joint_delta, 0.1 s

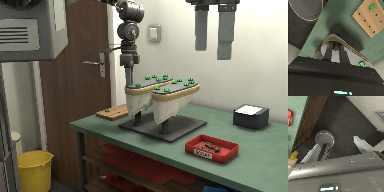R joints -26 141 16 119 -50 29 150, 436 -409 440, 0 0 -100, 0 -100 0, 110. L joints 99 59 -124 131 -66 -13 -44, 357 371 212, 0 0 -100, 38 93 0, 21. Torso joints 910. Camera 245 -949 508, 13 96 -26, 99 -13 -2

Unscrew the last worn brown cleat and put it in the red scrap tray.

R499502502499500501501500 L498497500496497499800479
